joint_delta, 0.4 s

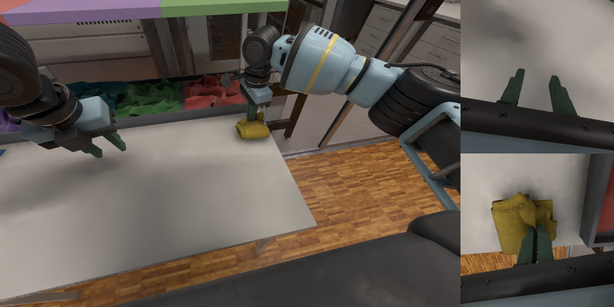R joints 121 27 -83 74 85 -93 -52, 631 -170 851, 4 1 -100, 99 16 4, 4. L joints 140 48 -96 117 90 -86 79, 504 202 923, 24 0 -97, 16 -99 4, 40. Torso joints 310. Base. Head -12 52. Camera 218 -15 1204, 61 -12 -78, -20 -98 0

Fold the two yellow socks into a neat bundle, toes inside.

R490483496466500498474497 L500500500500500500500499 B500500500
